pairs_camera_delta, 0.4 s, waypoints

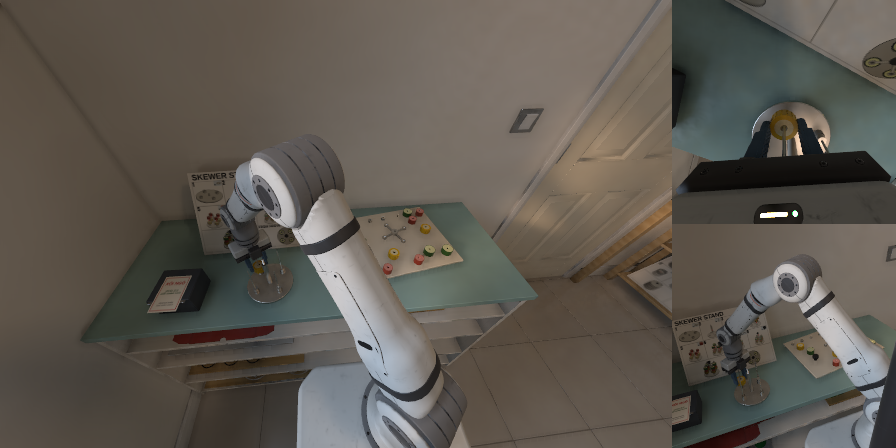R -259 135 747, 0 72 69, 80 -42 44, 38. Base. Camera 671, 0 -73 -69

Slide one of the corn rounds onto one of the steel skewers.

position x=+0 y=-1 z=-1 grip=+14 | base forward=+0 left=+0 turn_left=+0.0
